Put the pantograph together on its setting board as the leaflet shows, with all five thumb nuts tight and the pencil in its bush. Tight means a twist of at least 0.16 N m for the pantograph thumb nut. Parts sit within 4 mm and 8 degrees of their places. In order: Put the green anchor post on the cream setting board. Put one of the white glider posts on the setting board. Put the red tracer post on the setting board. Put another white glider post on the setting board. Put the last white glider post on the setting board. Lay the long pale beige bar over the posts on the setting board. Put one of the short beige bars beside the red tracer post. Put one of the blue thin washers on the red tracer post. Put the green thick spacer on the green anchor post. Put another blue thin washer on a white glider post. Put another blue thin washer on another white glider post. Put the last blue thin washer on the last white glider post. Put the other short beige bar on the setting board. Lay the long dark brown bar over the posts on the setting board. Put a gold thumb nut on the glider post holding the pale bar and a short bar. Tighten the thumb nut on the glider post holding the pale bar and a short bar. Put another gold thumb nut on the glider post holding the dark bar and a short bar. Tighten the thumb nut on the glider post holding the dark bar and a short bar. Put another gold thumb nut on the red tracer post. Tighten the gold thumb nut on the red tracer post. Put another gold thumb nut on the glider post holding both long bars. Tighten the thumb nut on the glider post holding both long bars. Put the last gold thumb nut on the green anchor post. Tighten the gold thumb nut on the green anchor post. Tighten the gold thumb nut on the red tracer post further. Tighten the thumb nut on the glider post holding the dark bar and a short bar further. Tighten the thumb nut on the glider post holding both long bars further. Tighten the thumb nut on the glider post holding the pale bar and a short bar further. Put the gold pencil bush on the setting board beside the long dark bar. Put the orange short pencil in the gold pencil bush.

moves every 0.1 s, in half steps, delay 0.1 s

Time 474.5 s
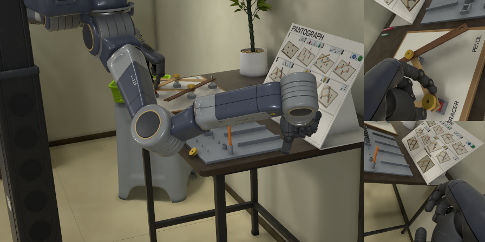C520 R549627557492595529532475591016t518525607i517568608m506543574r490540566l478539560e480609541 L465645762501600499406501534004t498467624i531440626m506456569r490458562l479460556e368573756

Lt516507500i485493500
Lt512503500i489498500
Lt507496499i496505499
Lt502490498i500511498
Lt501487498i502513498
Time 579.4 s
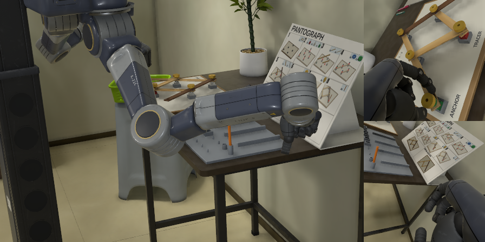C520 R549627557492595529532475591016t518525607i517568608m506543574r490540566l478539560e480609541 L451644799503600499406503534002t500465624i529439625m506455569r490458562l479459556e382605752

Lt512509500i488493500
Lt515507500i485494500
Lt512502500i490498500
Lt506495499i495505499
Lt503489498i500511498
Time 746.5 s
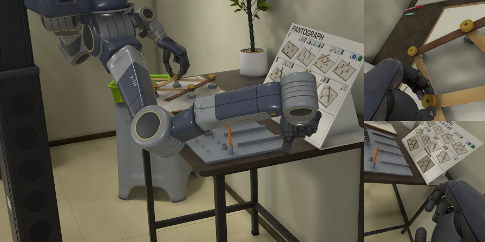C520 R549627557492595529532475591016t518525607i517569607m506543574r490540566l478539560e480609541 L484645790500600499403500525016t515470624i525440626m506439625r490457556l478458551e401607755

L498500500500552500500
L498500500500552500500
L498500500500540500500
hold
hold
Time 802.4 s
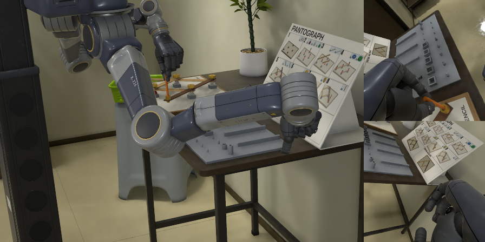C520 R549627557492595529532475591016t518525607i517569607m506543574r490540566l478539560e480609541 L477630724499600494450505586000t516463624i516446625m507455562r490457556l478458551e400614750

L498502502
L498506502
L498508500
L498506500
L498506502
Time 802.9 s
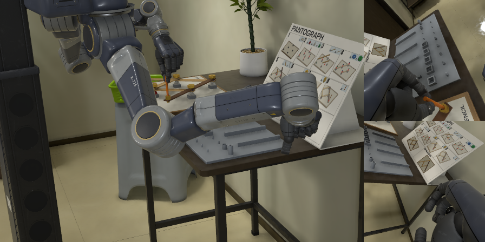C520 R549627557492595529532475591016t518525607i517569607m506543574r490540566l478539560e480609541 L477631724499600494450505586000t516463624i517446625m507455562r490457556l478458551e400614750

L498508502
L496508499e496498501
L496508499
L498508502
L498508500
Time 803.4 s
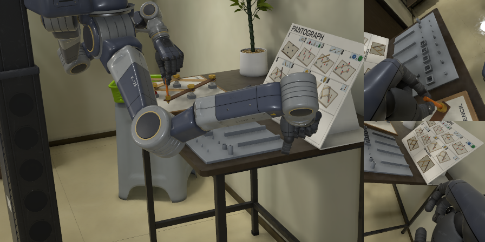C520 R549627557492595529532475591016t518525607i517569607m506543574r490540566l478539560e480609541 L477633724499600494450505586000t516463624i516446625m507455562r490457556l478458551e399615750

L498508500
L498506500
L498506500
L498508500
L498508502
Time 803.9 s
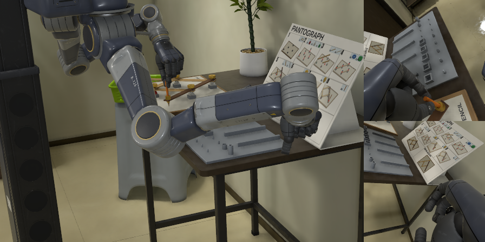C520 R549627557492595529532475591016t518525607i517569607m506543574r490540566l478539560e480609541 L477635724499600494450505586000t516463624i516446625m507455562r490457556l478458551e399616749

L498508502
hold
L498502500
hold
hold
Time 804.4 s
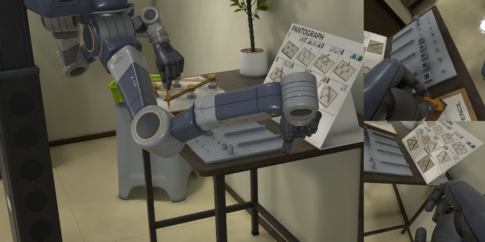C520 R549627557492595529532475591016t518525607i517569607m506543574r490540566l478539560e480609541 L477637724499600494450505586000t516463624i516446625m507455562r490457556l478458551e398617748

hold
Lt501494498i501505498
Lt500499500i500501500
Lt500502500i500499500
Lt500503500i500498500
Lt500504500i499497500
Lt500508500i499491500m500500502r500501502l500501501
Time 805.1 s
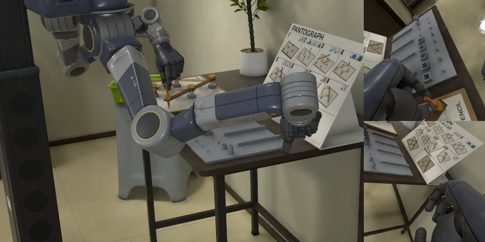C520 R549627557492595529532475591016t518525607i517569607m506543574r490540566l478539560e480609541 L477637724499600494450505586000t515465624i516444625m507455562r490457556l478458551e398617748

Lt500510500i499488500m500503504r500504504l501502505
Lm500500506r500501505l500501503
Lm500502506r500501503l501501505
Li500498500m500500507r500499504l500501504
hold
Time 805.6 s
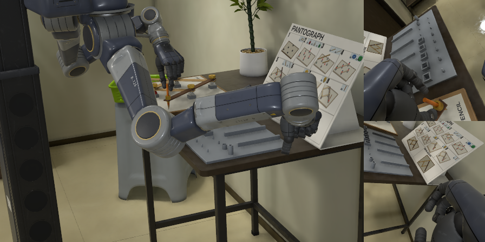C520 R549627557492595529532475591016t518525607i517569607m506543574r490540566l478539560e480609541 L477637724499600494450505586016t515475624i515432625m507456568r490459561l478460555e398617748

Lm500499504r500499503l500501502
Lr500500502
Ll501500501
Lr500501501
Lr500501501
hold
L498490500r500501501
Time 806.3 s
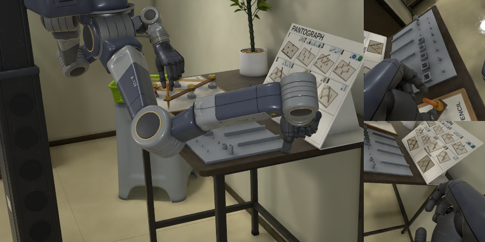C520 R549627557492595529532475591016t518525607i517569607m506543574r490540566l478539560e480609541 L477637724499600494450505586017t515476624i515431625m507456574r490459565l479461559e398617748

L496474499
L488458498t500508500i500491500
L473446493t500515500i500485500
L452444485
L431452479e450480505
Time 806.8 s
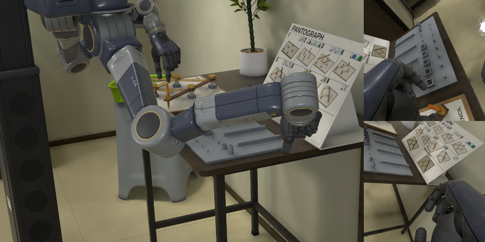C520 R549627557492595529532475591016t518525607i517569607m506543574r490540566l478539560e480609541 L474627722499600494450505586031t515485625i515421626m507456574r490460566l479461559e398614750

L417462476e426472504
L409472475e413468498
L409476475e417482485
L413478476e430496471
L424480480
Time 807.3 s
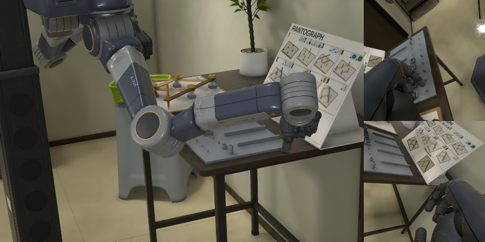C520 R549627557492595529532475591016t518525607i517569607m506543574r490540566l478539560e480609541 L451618716500600494450505586039t515491624i515416625m507456574r490460566l479461559e379609749

L440484483
L461490489
L482496497
hold
hold
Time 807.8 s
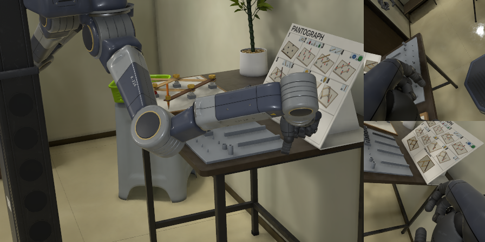C520 R549627557492595529532475591016t518525607i517569607m506543574r490540566l478539560e480609541 L440616713499600494450505586039t515491624i515416625m507456574r490460566l479461559e369610742

hold
hold
hold
hold
hold
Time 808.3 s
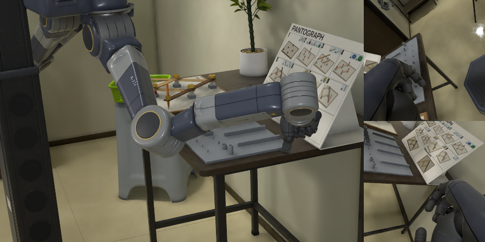C520 R549627557492595529532475591016t518525607i517569607m506543574r490540566l478539560e480609541 L440616713499600494450505586039t515491624i515416625m507456574r490460566l479461559e370610742

hold
hold
hold
hold
hold
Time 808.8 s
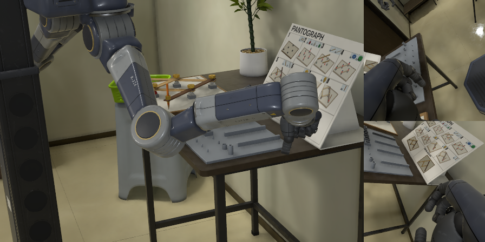C520 R549627557492595529532475591016t518525607i517569607m506543574r490540566l478539560e480609541 L440616713499600494450505586039t515491624i515416625m507456574r490460566l479461559e370610742

done
